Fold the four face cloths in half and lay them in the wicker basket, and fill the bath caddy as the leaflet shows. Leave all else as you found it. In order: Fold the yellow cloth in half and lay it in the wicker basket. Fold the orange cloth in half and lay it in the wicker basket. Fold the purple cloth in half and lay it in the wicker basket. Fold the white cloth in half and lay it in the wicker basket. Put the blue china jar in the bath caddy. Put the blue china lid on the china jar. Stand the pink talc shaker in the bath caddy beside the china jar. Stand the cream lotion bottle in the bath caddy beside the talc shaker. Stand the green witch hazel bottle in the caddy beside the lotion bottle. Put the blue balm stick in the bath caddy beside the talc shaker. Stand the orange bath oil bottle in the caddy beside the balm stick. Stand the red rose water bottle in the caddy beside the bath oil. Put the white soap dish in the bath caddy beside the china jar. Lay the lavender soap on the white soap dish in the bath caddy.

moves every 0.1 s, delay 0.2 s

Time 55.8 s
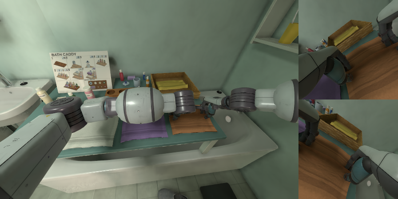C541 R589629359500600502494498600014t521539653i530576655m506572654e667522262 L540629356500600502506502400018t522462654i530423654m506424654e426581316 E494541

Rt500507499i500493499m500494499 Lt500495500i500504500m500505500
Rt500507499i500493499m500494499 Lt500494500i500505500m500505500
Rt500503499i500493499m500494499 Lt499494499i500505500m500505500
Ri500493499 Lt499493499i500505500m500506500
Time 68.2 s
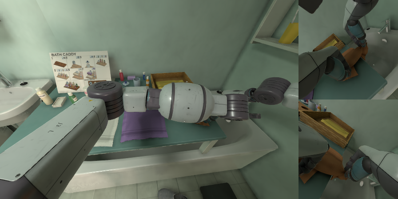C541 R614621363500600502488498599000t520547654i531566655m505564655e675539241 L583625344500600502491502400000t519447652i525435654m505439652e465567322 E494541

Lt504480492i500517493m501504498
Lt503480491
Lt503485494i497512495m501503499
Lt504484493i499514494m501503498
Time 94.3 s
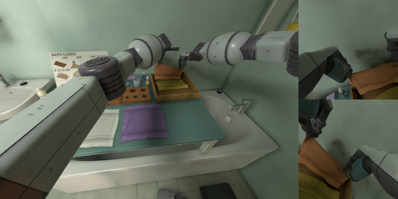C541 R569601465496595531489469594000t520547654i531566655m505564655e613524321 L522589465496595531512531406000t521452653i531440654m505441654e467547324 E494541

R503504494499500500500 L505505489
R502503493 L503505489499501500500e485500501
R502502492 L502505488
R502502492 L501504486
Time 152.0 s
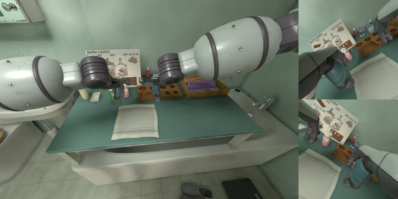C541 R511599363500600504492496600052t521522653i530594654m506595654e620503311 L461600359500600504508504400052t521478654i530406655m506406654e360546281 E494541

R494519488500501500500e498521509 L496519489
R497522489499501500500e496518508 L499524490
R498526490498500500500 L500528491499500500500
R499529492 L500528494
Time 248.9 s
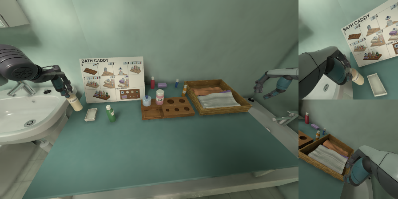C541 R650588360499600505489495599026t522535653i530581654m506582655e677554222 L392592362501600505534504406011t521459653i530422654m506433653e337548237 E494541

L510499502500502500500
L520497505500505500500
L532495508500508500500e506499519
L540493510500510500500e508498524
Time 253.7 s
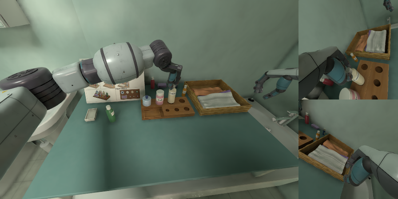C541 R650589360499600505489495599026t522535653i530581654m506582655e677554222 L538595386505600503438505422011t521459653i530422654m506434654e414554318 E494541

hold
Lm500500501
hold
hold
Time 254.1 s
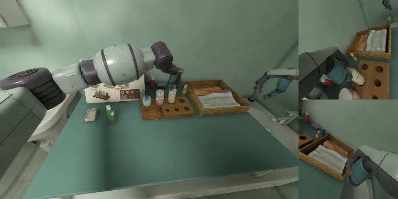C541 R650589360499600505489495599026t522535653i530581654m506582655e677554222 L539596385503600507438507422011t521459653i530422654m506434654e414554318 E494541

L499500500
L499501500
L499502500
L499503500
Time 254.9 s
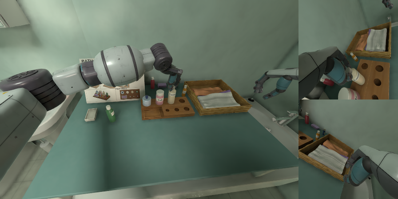C541 R650589360499600505489495599026t522535653i530581654m506582655e677554222 L538597386503600507438507422011t521459653i530422654m506433655e413555318 E494541

L500502499t504484496m500501499
L501502500
L501503500
L500504500
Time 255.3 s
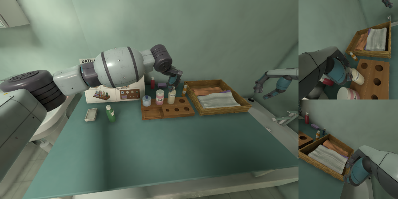C541 R650589360499600505489495599026t522535653i530581654m506582655e677554222 L538599385503600507438507422011t521459653i530422654m506434654e413556318 E494541

L500504500
L500504500
L501503500
L501503500
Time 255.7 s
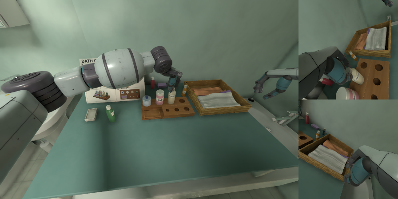C541 R650589360499600505489495599026t522535653i530581654m506582655e677554222 L538600385503600507438507422011t522459653i530421654m506434654e413557317 E494541

L501502500
L500502500
L500502500
L500502500
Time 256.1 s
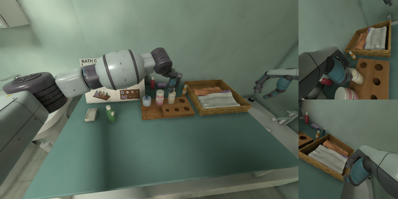C541 R650589360499600505489495599026t522535653i530581654m506582655e677554222 L538602386503600507438507422011t522459653i530421654m506434654e414558318 E494541

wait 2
L500500499t502492498i499508498m501500500
L500499499t501500500i500501500m500500501
Lt500501500i500499500m500499500
L500499500
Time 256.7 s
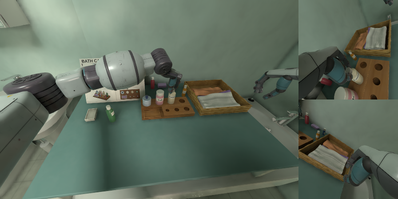C541 R650589360499600505489495599026t522535653i530581654m506582655e677554222 L538602385503600507438507422011t522459653i530421654m506434654e414558317 E494541

Lt500501500i500499500m500498500
L500498500m500498500
L499494501t500505500i500495500m500494500e500493501
L499490501t500508500i500491500m500487500
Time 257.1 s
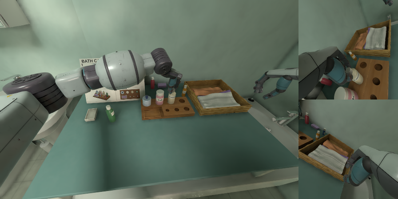C541 R650589360499600505489495599026t522535653i530581654m506582655e677554222 L538602385503600507438507422015t522461654i530419655m506432654e414558317 E494541

Lt500510500i500489500m500485500
L500497500t500510500i500489500m500484500
L500500500i500494500m500489501
hold
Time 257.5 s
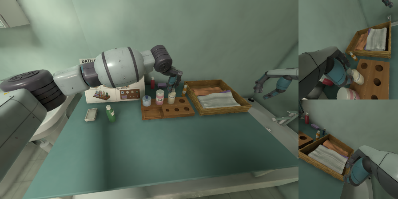C541 R650589360499600505489495599026t522535653i530581654m506582655e677554222 L538599386503600507438507422035t522469654i530409655m506419654e413556318 E494541

Li499501500m500497500
L500498500t500501500i499500500m500498500
L501492500t500502500m500498500
L501486500i500501500m500498500
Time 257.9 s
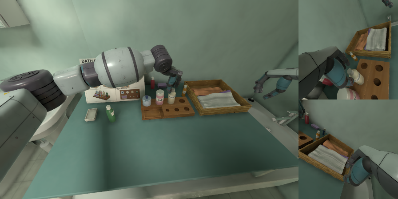C541 R650589360499600505489495599026t522535653i530581654m506582655e677554222 L538599386503600507438507422046t522474654i530405655m506410655e413556318 E494541

L501482500
L498482498500498500500i500502500
L491487496500494500500
L482492492499490500500e487492496
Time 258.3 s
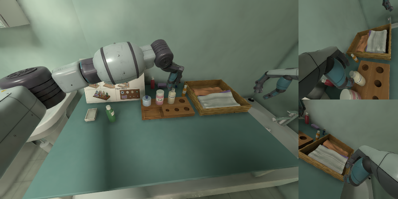C541 R650589360499600505489495599026t522535653i530581654m506582655e677554222 L539594386503600507438507422048t521476654i530406655m506408655e414553318 E494541

L471494486499489500500e477491492
L461494481499488500500
L453497477499488500500
L451499476498488500500
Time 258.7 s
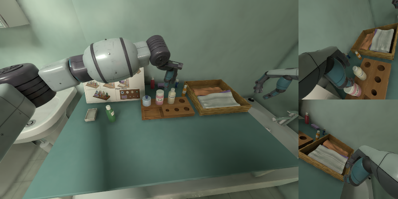C541 R650589360499600505489495599026t522535653i530581654m506582655e677554221 L529589381503600507450507414048t521476654i530407655m506408655e408550316 E494541

L452500477498489501500e463497480
L455499480498489501500e466494480
L457498482499490501500e467495479
L458500483498491501500e469498479
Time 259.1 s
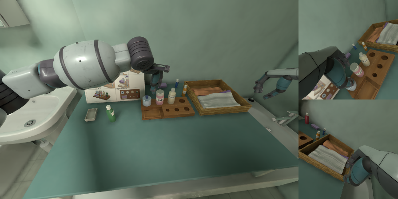C541 R650589360499600505489495599026t522535653i530581654m506582655e677554221 L509589371502600506465506406048t521476654i530408655m506408655e391550308 E494541

L458503485498492501500e470499478
L457505487498492501500e470501476
L456506487499492500500e470502473
L457506487499491500500e472501473
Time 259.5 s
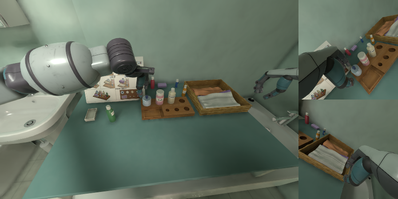C541 R650588360499600505489495599026t522535653i530581654m506582655e677554222 L493588365501600505477505403048t521476654i530408655m506408655e377549298 E494541

L458503488499491500500e475499474
L460503489498491501500e476499475
L463504490498490501500e479500477
L464505490498489500500e481500477
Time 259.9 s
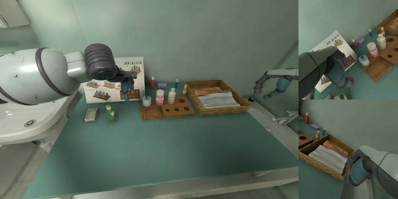C541 R650589360499600505489495599026t522535653i530581654m506582655e677554222 L475591360501600504490504401048t521476654i530408655m506408655e365550286 E494541

L462507490498487500500e481501476
L462510490498485501500e484502479
L467510491499485501500e488502483
L475511493499487501500e493503489
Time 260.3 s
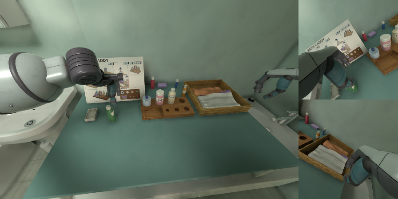C541 R650589360499600505489495599026t522535653i530581654m506582655e677554222 L459593355501600502506502400048t521476654i530408655m506408655e356550276 E494541

L486511496499490501500e499503497
L494513498499493501500
L499513500
L500515500
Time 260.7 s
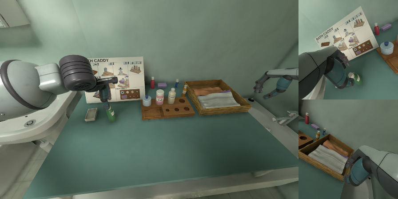C541 R650588360499600505489495599026t522535653i530581654m506582655e677554222 L448598352500600501526501403048t521476654i530408655m506408655e352552270 E494541

L500515499
L499515499500500500500
L499513500
L499508501
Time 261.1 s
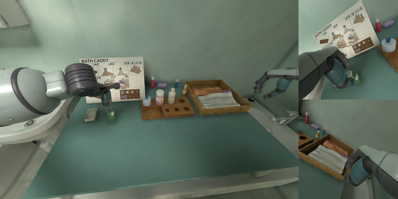C541 R650589360499600505489495599026t522535653i530581654m506582655e677554222 L447604351500600500528500404048t521476654i530408655m506408655e353554270 E494541

L500504500
L500501500
hold
hold
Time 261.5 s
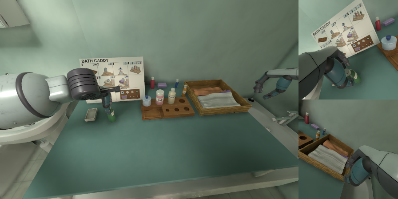C541 R650589360499600505489495599026t522535653i530581654m506582655e677554222 L447607351500600500528500404048t521476654i530408655m506408655e352556270 E494541

L500499500t500497500i500503500m500503500
L499498500t500494500i500506500m500505500
Lm500505500
Lt500495500i500506500m500505500
Lt500495500i500506500m500505500
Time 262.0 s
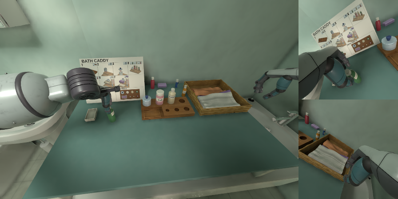C541 R650589360499600505489495599026t522535653i530581654m506582655e677554222 L447607351500600500528500404041t522472654i529411655m506411655e352556270 E494541

Li500506500m500505500
Lt500495500i500506500m500505500
Lt500495500i500506500m500505500
Lt500495500i500506500m500505500
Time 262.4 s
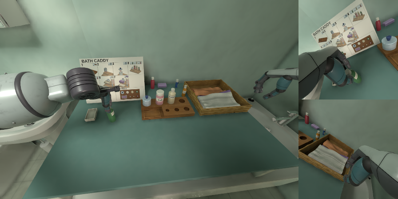C541 R650589360499600505489495599026t522535653i530581654m506582655e677554222 L447607351500600500528500404029t522467654i529419655m506417655e352556270 E494541

Lt500495500i500506500m500505500
Lt500495500i500506500m500505500
Lt499500500i500501500m500505500
Lm500506499
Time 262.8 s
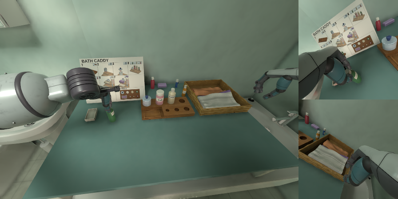C541 R650589360499600505489495599026t522535653i530581654m506582655e677554222 L447607351500600500528500404018t522462654i529425655m506423655e352556270 E494541

Lt500500499m500506500
Lm500505500
Lt500495499i500504499m500500499
Lt501488497i500507497m500501498
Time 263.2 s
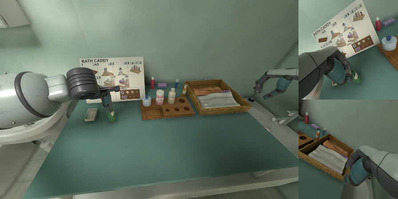C541 R650589360499600505489495599026t522535653i530581654m506582655e677554222 L447607351500600500528500404016t521463654i530425655m506429655e352556270 E494541

Lt501484496i500510497m500502498
hold
Lm500504499
Lt501487497
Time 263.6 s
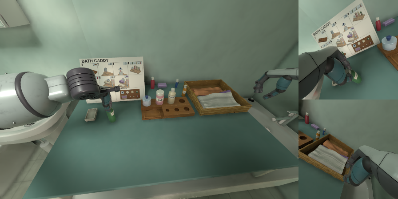C541 R650589360499600505489495599026t522535653i530581654m506582655e677554222 L447607351500600500528500404013t521461653i530426654m506429654e352556270 E494541

hold
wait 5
L500498500
L501494500
L501489500e499492501
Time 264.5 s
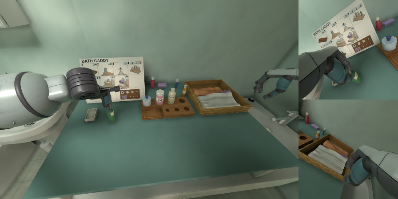C541 R650589360499600505489495599026t522535653i530581654m506582655e677554222 L447607351500600500528500404012t521461653i530426655m505429654e352556270 E494541

L500486501
L500485501
L502486500t503486496i499511496
L507487501500505500500t503484495i499512496m501504498
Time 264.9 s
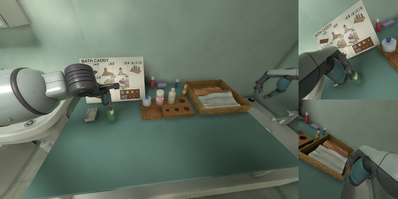C541 R650589360499600505489495599026t522535653i530581654m506582655e677554222 L447603352500600500528500404012t521460653i530426655m505429654e352554270 E494541

L515487502500510500500t503482495i499513496m501505498
L528487503500512500500
L540487504500513500500e518494525
L548488505500513500500i500513495e524493531
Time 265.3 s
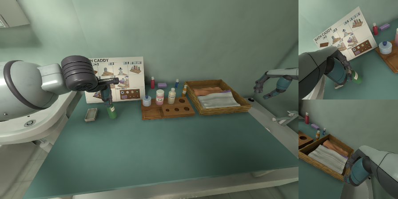C541 R650588360499600505489495599026t522535653i530581654m506582655e677554222 L449598352500600500523500403012t521460653i530426655m506429654e353552271 E494541

L552488506500512500500e529494535
L553490505500512499500e531497534
L552493504500512499500e530498531
L548495504500511499500e530499528
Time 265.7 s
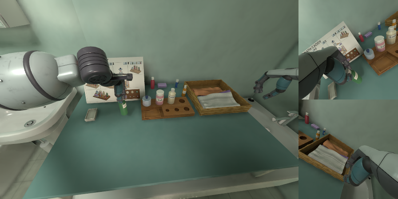C541 R650589360499600505489495599026t522535653i530581654m506582655e677554222 L469592354500600500503500400012t521460653i530427655m506429654e363550284 E494541

L545500504500510499500e528502525
L544502507500508499500e531503525
L545501508500508500500e533502525
L547500507501508500500e534501524
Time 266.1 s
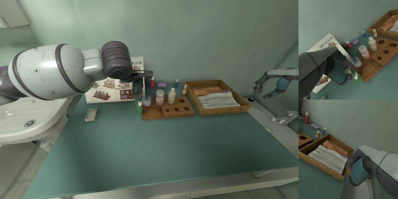C541 R650589360499600505489495599026t522535653i530581654m506582655e677554222 L490590356500600500486500401012t521460653i530427655m506429654e375549297 E494541

L548500505501508499500e537501523
L547500505500508499500e536501521
L546499507500508499500e535500519
L544500507501507500500e534500517
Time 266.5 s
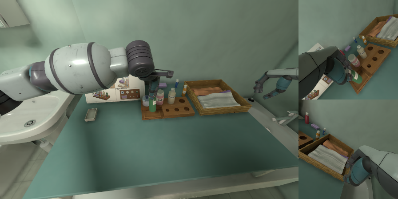C541 R650589360499600505489495599026t522535653i530581654m506582655e677554222 L510591359500600500475500403012t521460653i530427655m506429654e390550307 E494541

L543501506501507500500e535501516
L540501505500508499500e532502513
L536502506500508499500e527502510
L532500507501509499500e524501508
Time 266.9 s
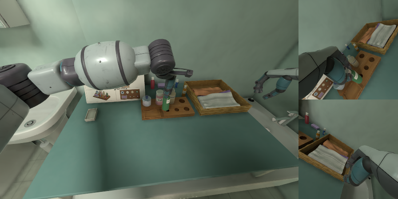C541 R650589360499600505489495599026t522535653i530581654m506582655e677554222 L527591362500600500466500406012t521460653i530427655m506429654e406550315 E494541

L530501508501510499500e522503507
L529501512500511499500e521504506
L528501516500513499500e522502506
L526501520501514499500t504482494m500504498e520502505
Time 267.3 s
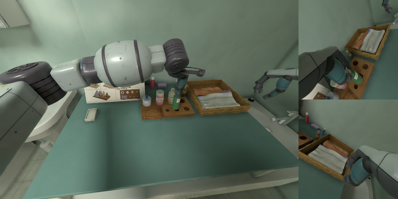C541 R650589360499600505489495599026t522535653i530581654m506582655e677554222 L542592364500600500454500411012t521460653i530427655m506429654e417550320 E494541

L523501522501513499500
L519500521500513499500
L516502520500513499500
L509504518501510499500
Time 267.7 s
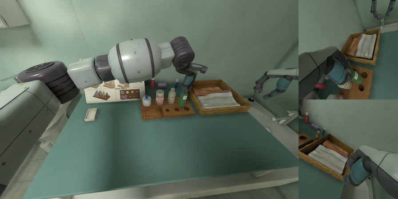C541 R650589360499600505489495599026t522535653i530581654m506582655e677554222 L555592373500600500436500423011t522460653i530427655m506429654e427551322 E494541

L504505516501507499500
L500504515
L500504513500501500500
L500505512
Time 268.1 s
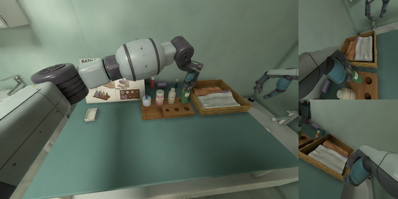C541 R650589360499600505489495599026t522535653i530581654m506582655e677554222 L559593380500600500426500433011t522459653i530426655m506429654e433553323 E494541

L500506511e502500500
L499505508
L499503506
L499502502
